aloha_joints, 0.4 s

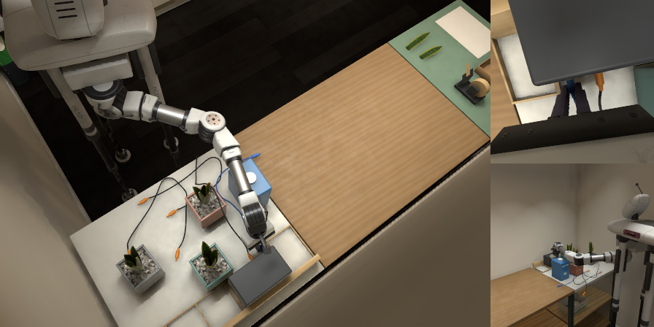R joints -66 82 81 67 106 80 -18, 835 366 46, 27 9 -96, 30 -95 0, 13. Torso joints 662. Base. Camera 1112 162 1465, -39 16 -91, 31 95 4
[-1.151, 1.425, 1.411, 1.168, 1.854, 1.389, -0.310, 0.11, 0.662, 0.000, 0.000, 0.000]

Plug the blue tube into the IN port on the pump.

[-1.148, 1.423, 1.411, 1.164, 1.858, 1.379, -0.309, 0.00, 0.662, 0.000, 0.000, 0.000]
